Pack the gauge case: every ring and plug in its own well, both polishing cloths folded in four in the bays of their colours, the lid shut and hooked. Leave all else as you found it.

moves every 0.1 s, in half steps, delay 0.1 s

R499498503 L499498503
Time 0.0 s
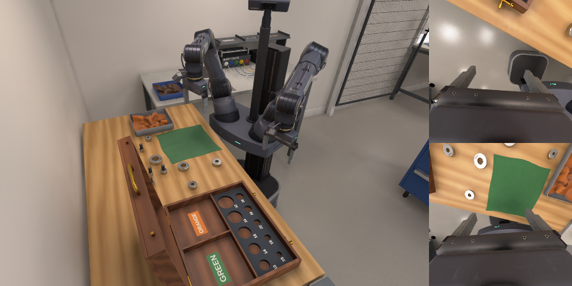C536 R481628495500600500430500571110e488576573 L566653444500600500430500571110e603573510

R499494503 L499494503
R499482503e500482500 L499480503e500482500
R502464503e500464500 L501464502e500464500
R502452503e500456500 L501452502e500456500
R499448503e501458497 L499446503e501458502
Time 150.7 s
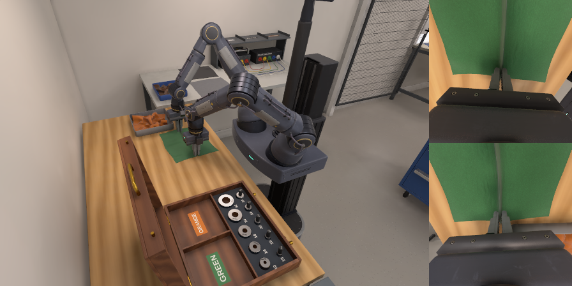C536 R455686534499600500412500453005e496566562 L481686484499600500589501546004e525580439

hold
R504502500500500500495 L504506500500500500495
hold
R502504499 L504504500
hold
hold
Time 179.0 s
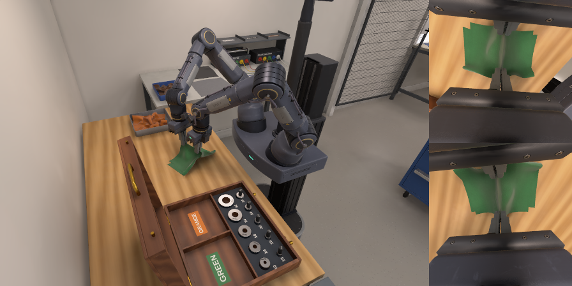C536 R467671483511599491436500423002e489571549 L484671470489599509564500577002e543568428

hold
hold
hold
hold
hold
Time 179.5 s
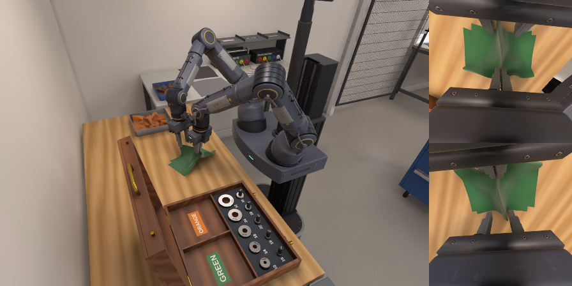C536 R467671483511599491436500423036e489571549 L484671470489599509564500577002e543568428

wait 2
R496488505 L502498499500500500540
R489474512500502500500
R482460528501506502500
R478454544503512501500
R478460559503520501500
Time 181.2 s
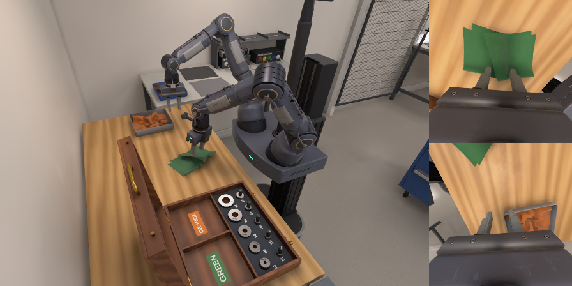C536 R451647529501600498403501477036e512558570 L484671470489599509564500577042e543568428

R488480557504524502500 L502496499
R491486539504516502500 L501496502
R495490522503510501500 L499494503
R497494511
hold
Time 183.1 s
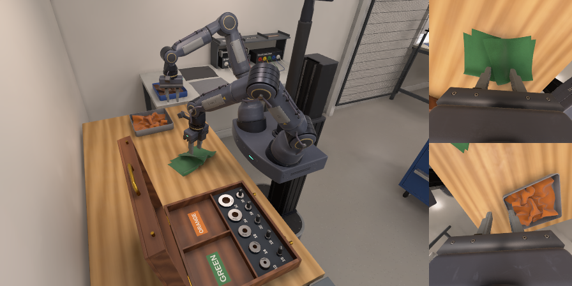C536 R449644539500600500400500491036e515558571 L480671473493600506564500577042e538570431

L483522515493500493500
L487528510494500494500
L493532507
L498534504
L502530499
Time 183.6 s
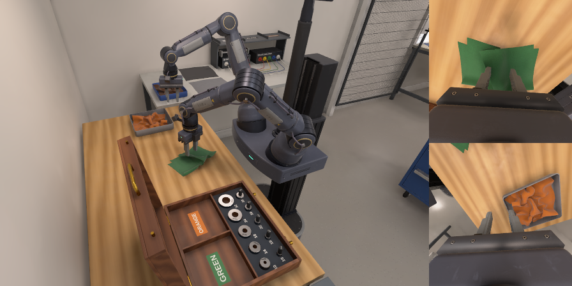C536 R449644539500600500400500491036e515557571 L476679477500600500565500576042e528577438

L503526498
L502518499
L503512501
L502504499
L502500499
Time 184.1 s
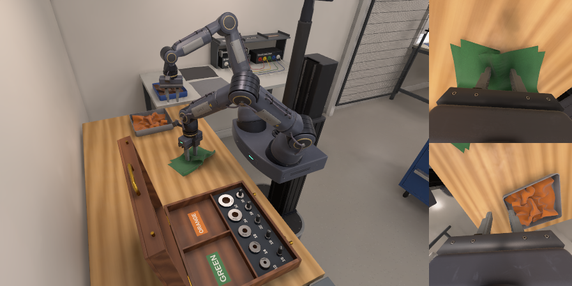C536 R449644539500600500400500491036e515557571 L476685476500600500565500576042e526579438

hold
hold
R509502492498504501503 L502494499
R515508483498510501494 L502488499
R522514472498516501500 L502480499
R529518460497518502487 L502476499
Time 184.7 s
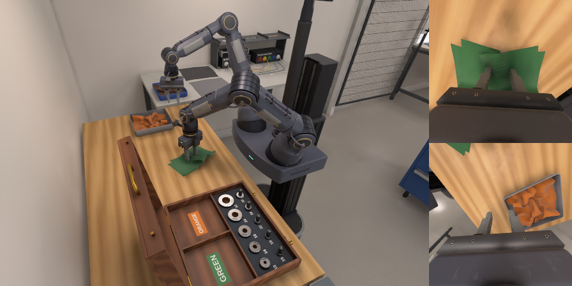C536 R450645537500600499400500495039e515557571 L476684476499600500565501576042e526579438

R535522454497522502500 L502472499
R539526452497524502489 L502470499500500500495
R540526451494526501500 L495474496502500499500
R540526451494526501496 L490478495503500498488
R538524451496524500500 L485486491503500498500
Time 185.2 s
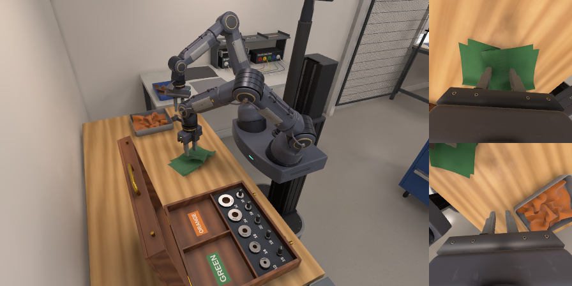C536 R460652524498600495402498519017e516556569 L475676476500600501565499576031e529576437

R538524451496526500495 L481494488504500495492
R539524452494526501500 L477500486504500495500
R540524454494524501497 L475500487505500497492
R541524453495526503500 L475500487505500497500
R540524454497526502500 L478502488505500497494
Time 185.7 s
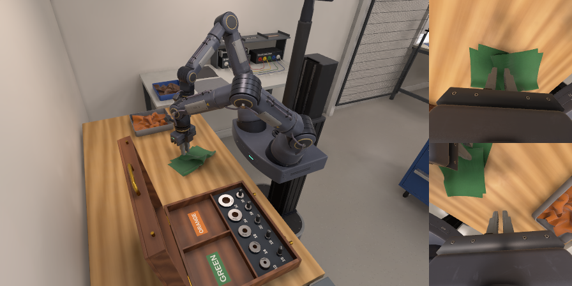C536 R469659512495600492408499540009e514556565 L469675473504600505565494576014e526580435

R537526453496526500500 L478500488505500497500
R532528454494524501491 L476502489505500497494
R532532454494522501500 L478506490505500497500
R530538458496520500500 L482512490504500495500
R516548469 L489520493
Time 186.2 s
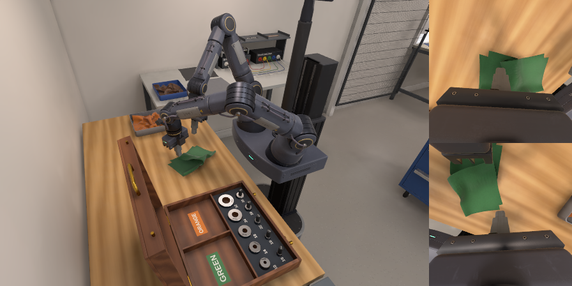C536 R479668497491599489421500562000e509557554 L462677470508599510565487575000e521588433

R502556477500504500500 L496526498
R497554483 L498526501
R499544487 L501520502
R499532491 L501514502
R500520496 L503508501
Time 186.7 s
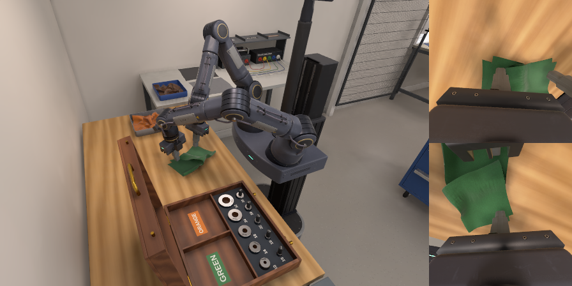C536 R480682492491599490424500565000e501562542 L460683469509599510564486575000e519591433

R501508497
L502500499
hold
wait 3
R501498502
hold
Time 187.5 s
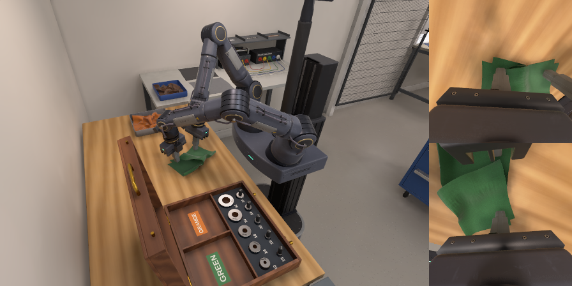C536 R480684491491599489424500565000e501562541 L460684469509599510564487575000e519591433

hold
hold
L503500501
L503504501
L503508501
L503508501
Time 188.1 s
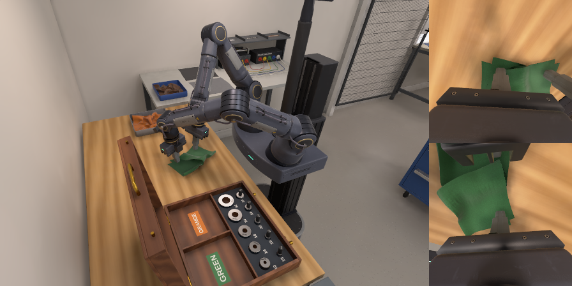C536 R479684492491599489424500565000e501562541 L460685469509599510564487575000e519591433

L503508501
L503510501
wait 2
R500500500
hold
R500500500
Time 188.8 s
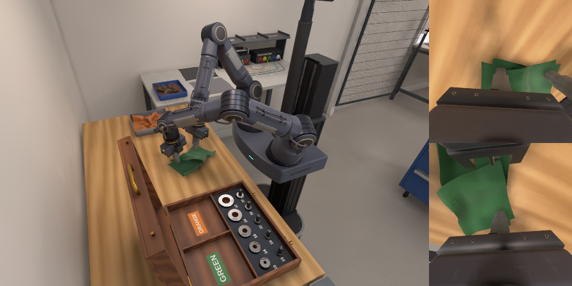C536 R479684491491599489424500565000e500562541 L460686469508599510564487575000e518592433

L503508501
R501502502
hold
R504500502 L503506501
R505500504
R510502508
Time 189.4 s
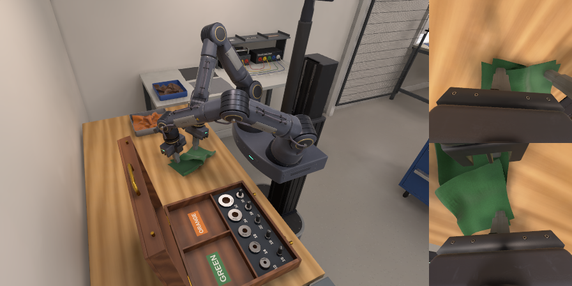C536 R479685492491599489424500565000e500563541 L460686469509599510564487575000e518592433

R513502513
R515500517
R516500518
R517500520
R519502519
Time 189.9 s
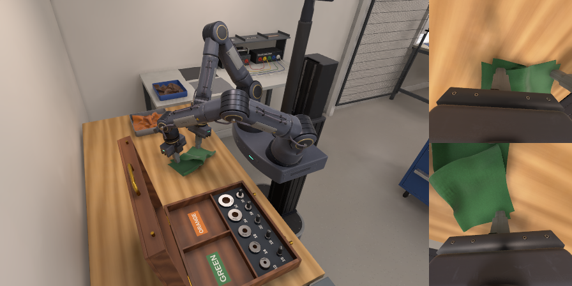C536 R483685496491599489424500565000e502561542 L460686469509599510564487575000e518592433

R517502520 L503508501
R517500520
R519500519
R520502521
R517502520
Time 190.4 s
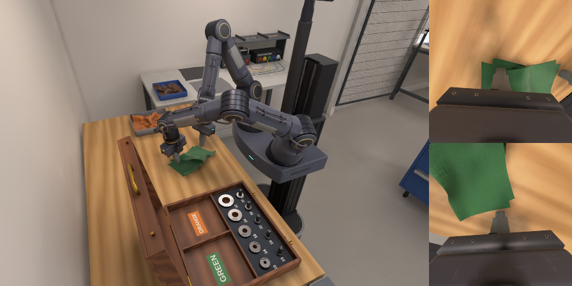C536 R488686501491599489424500565000e505560544 L460686469508599510564487575000e518592433

R517500520
R517500520
R515502517
R512502511
R511502510
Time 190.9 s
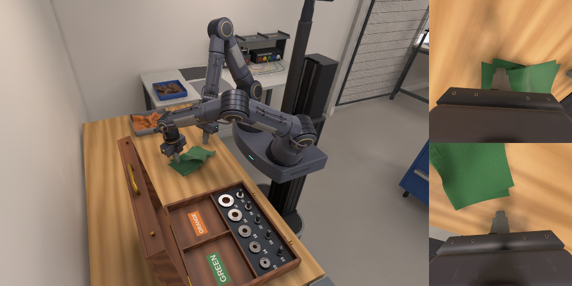C536 R492686506491599489424500565000e508558546 L460686469508599510564487575000e518592433

R508502509
R506502506
hold
hold
R500494500500500500500
R498488497
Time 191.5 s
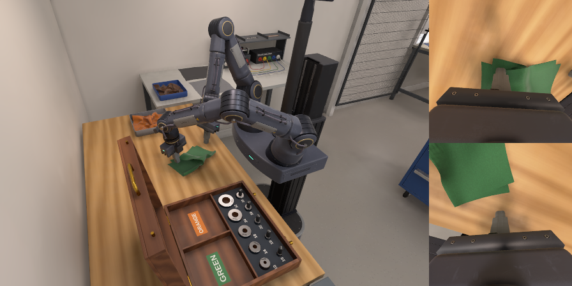C536 R492686507491599489424500565000e508557547 L460686469508599510564487575000e518592433

R491480489
R485476483
R480482475
R474492466
R472498463
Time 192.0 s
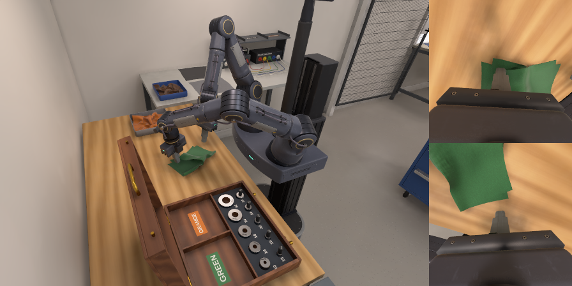C536 R489682503491599489424500565000e509557549 L460686469508599510564487575000e518592433

R472500463
R473500460
R475500464
R480508475
R489518486
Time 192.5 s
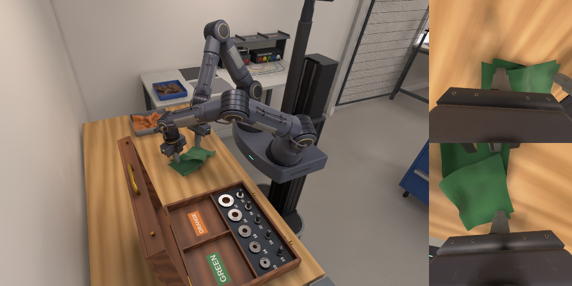C536 R480682492491599489424500565000e502561542 L460686469508599510564487575000e518592433

R493516493
R499510498
hold
R503502501 L503506501
hold
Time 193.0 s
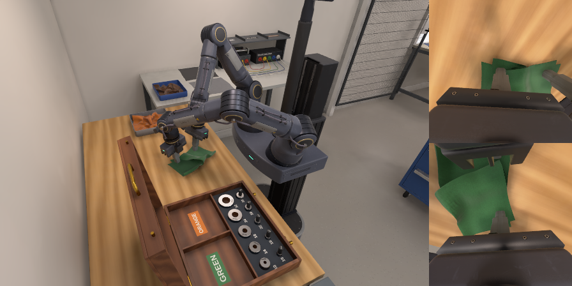C536 R479685491491599489424500565000e500563539 L460686469508599510564487575000e518592433

L503508501
hold
hold
R502502499
hold
R500502500
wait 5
R504500502
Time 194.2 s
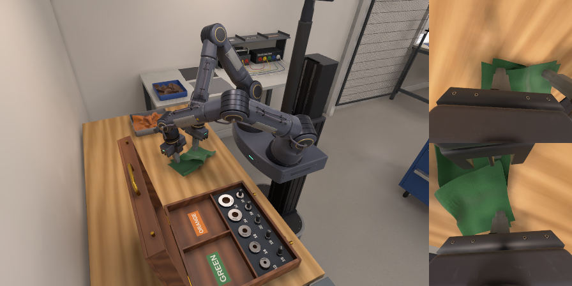C536 R479685491491599489424500565000e500563539 L460686469508599510564487575000e518592433

R505500504
R508502509
R514502515
R516504518
R517504520
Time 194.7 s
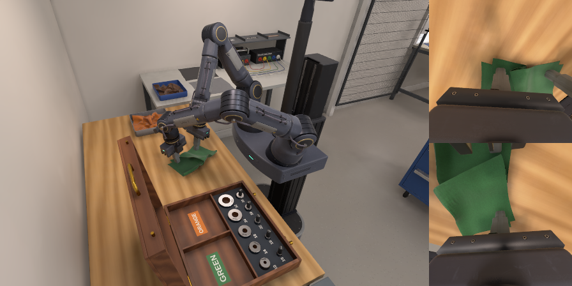C536 R481685493490599489424500564000e501562540 L460686469508599510564487575000e518592433

R519504523
R519504523
R521506522
R519506523
R520506525
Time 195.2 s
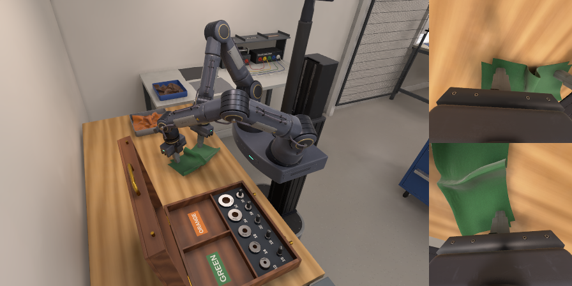C536 R485685498490599489424500564000e504560542 L460686469508599510564487575000e518592433

R519506523
R520506525
R522506524
R520506521
R517506520
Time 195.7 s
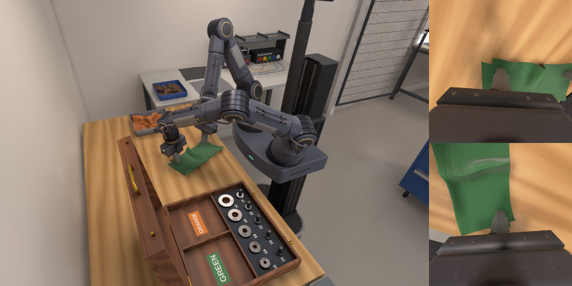C536 R490685503490599488424500565000e507558544 L460686469508599510564487575000e518592433

R515506521
R512504516
hold
R506504506
hold
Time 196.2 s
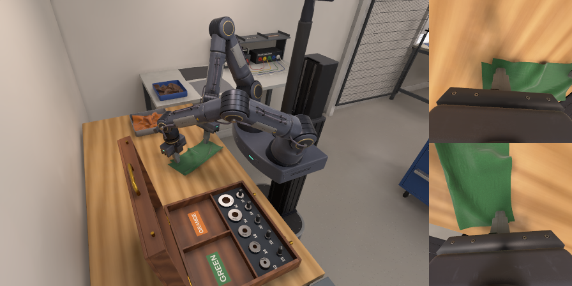C536 R492685506490599488424500565000e509557546 L460686469508599510564487575000e518592433

hold
hold
hold
hold
R502506503
hold
hold
hold
hold
L503506501
L503504501
L503502501
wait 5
L502502499
L499502498
L497502495
L496502493
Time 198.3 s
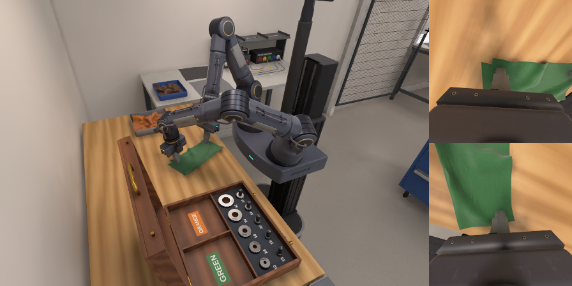C536 R492685506490599489424500565000e509557546 L460686469509599510564487575000e518592433

L495502492
L494504490
L493504488
L494504487
L496504490
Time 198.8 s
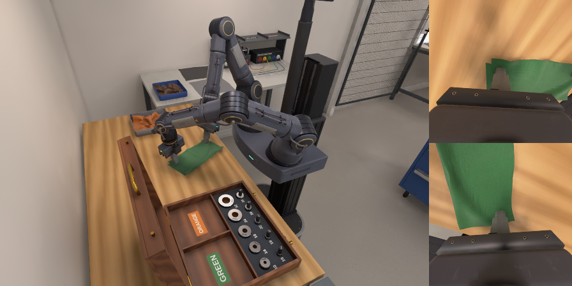C536 R492685506490599489424500565000e509557546 L458686467509599510564486575000e518593433

L497504492
hold
hold
hold
R502494503 L501498497
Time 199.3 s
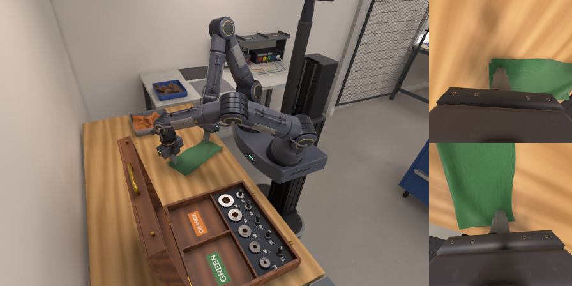C536 R492685506490599488424500565000e509557546 L457686466509599511564486575000e518594433

R503480505 L501492497
R500460504 L502480499
R495446508502498499514 L503470501501500502514
R478450521502496499508 L509468504499500503507
R463458535503494498511 L516470507498500501514
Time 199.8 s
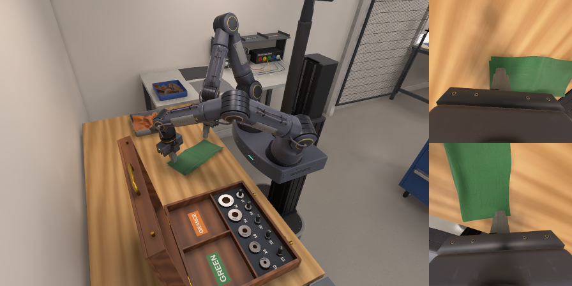C536 R491676508491599489423500564000e514555555 L457681466508599511564487575000e519592433

R457460544503492498500 L523480514497500502500
R456462546503492498507 L529492517497500502524
R454462547503492498500 L535496518497500502500
R456462546505492497505 L533498519496500505510
R455464545506492499500 L533498519496500505500
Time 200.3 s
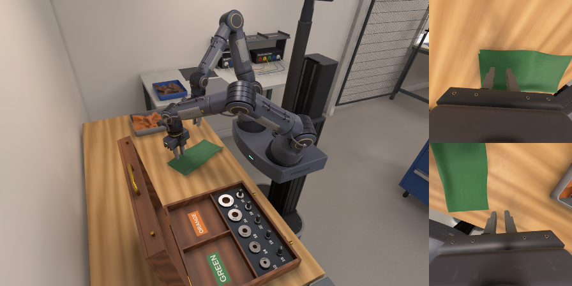C536 R477664522495600492418500557022e522554569 L465677470505600507565492576033e524583434

R452468544504492500506 L533498519497500502510
R453470546503492498500 L533498519497500502500
R454468547505490497505 L535498518495500503509
R455464545506492499500 L534496517495500503500
R455462545504492500506 L532498518498500504510
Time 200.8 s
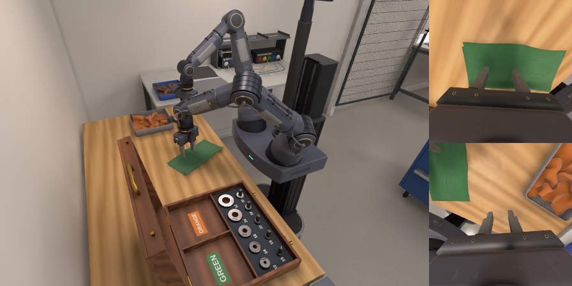C536 R465656534497600495414500551033e522554571 L473677475502600503565496576052e527578436

R455464545503492498500 L532498518498500504500
R453464546503492498504 L535500518497500502504
R459468540504492500500 L526508515497500502500
R467472535504494500500 L517516508
R477478524503496498500 L508516502
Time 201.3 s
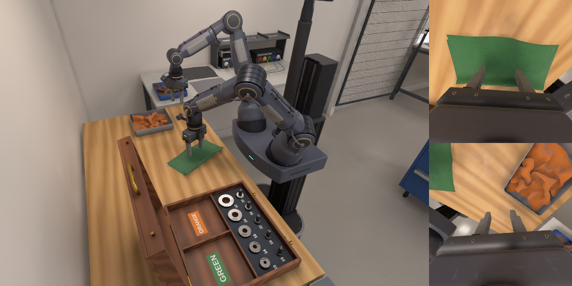C536 R452646546500600499410500544043e520555571 L481679480500600500565500576066e530574440

R485486514 L504510500
R494492506 L502504499
R501496502501500502504
hold
hold
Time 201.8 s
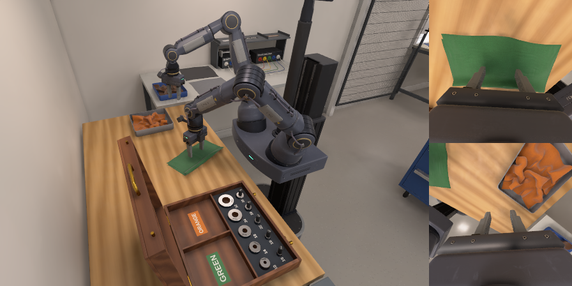C536 R450644549500600500410500543046e519556571 L481680480500600500565500576066e530574440

hold
R502500499500500500497
hold
hold
hold
hold
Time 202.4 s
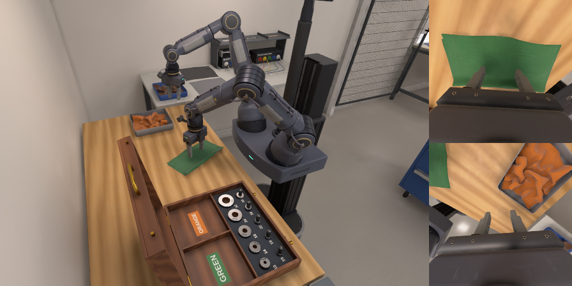C536 R449645548500600500410500543044e519556571 L481680480500600500565500576066e530574440

hold
R503498498
L503500498
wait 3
L503502501
L503506501
L501510502
L501512502
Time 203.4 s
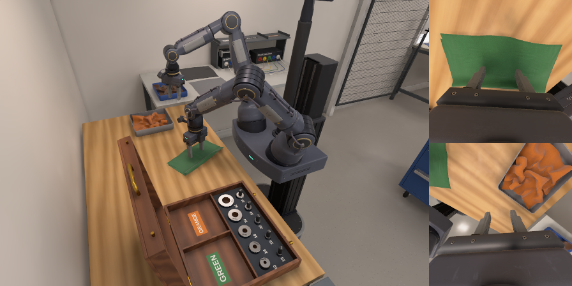C536 R450645548500600500410500543044e519556571 L481681480500600500565500576066e529575440

L501512502
L503510501
L503508501
L504504502
hold
